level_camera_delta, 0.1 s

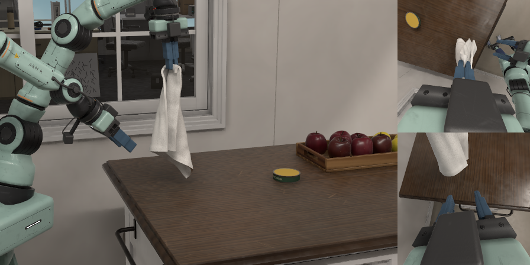R -194 453 1643, 59 71 39, 55 0 -83, 50. L -72 254 1728, 9 100 -1, -90 7 -44, 5. Camera 617, 0 25 97, 100 -1 0

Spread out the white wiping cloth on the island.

L500500500500500500495
